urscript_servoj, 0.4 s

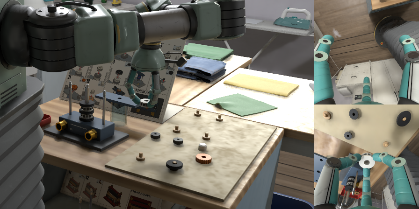R joints 102 58 -107 108 -116 98 41, 465 -325 1012, 0 0 -100, -92 38 0, 29, tips 0 -22 146, 20 12 146, -20 11 146. L joints 112 59 -83 125 -113 131 -68, 360 275 1176, 0 0 -100, 0 -100 0, 142, tips 0 82 147, 71 -41 147, -71 -41 147. Torso joints 427. Base. Camera -762 -519 1429, 94 12 -33, 15 -99 7
servoj([1.7782, 1.0146, -1.8613, 1.8840, -2.0310, 1.7136, 0.7168]) # right
rq_move(202) # right
set_thumb([0.000, -0.022, 0.146]) # right
set_index([0.020, 0.012, 0.146]) # right
set_middle([-0.020, 0.011, 0.146]) # right
servoj([1.9584, 1.0327, -1.4573, 2.1799, -1.9726, 2.2816, -1.1881]) # left
rq_move(0) # left
set_thumb([0.000, 0.082, 0.147]) # left
set_index([0.071, -0.041, 0.147]) # left
set_middle([-0.071, -0.041, 0.147]) # left
set_torso([0.427])
set_base([0.000, 0.000, 0.0000])

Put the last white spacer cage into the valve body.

servoj([1.8328, 0.8421, -1.7994, 1.8353, -1.9798, 1.8038, 0.7945]) # right
rq_move(228) # right
set_thumb([0.000, -0.011, 0.142]) # right
set_index([0.006, 0.004, 0.140]) # right
set_middle([-0.006, 0.003, 0.140]) # right
set_base([0.000, 0.000, 0.0004])
